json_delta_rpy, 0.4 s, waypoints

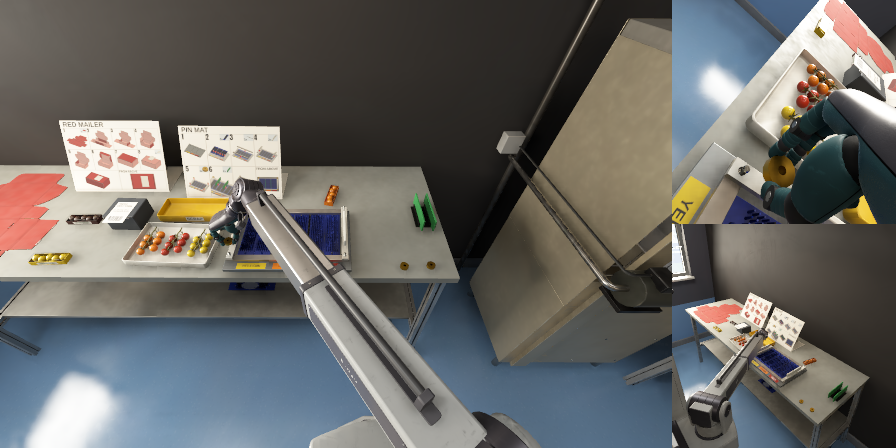R 652 550 106, 0 -1 -100, -2 100 -1, 21, tips 15 28 121, 24 63 123, 6 65 122, -8 29 72, -17 28 65. Base. Head 1 46. Camera 35 175 832, 70 2 -72, 3 -100 0

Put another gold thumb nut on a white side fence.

{"arm": {"position": {"x": -0.3, "y": 3.0, "z": -15.1}, "rotation": {"roll": 0.4, "pitch": 0.1, "yaw": 0.3}, "grip": 0.06, "thumb": {"thumb_x": 1.9, "thumb_y": 19.9, "thumb_z": -7.0}, "index": {"index_x": -1.7, "index_y": -10.3, "index_z": -2.9}, "middle": {"middle_x": -0.4, "middle_y": -9.2, "middle_z": -3.8}, "ring": {"ring_x": -0.3, "ring_y": -0.2, "ring_z": -2.6}, "little": {"little_x": 1.4, "little_y": 0.6, "little_z": 1.9}}, "base": {"forward": -0.1, "left": -0.1, "turn_left": 0.0}, "head": {"pan": 0.1, "tilt": 0.0}}
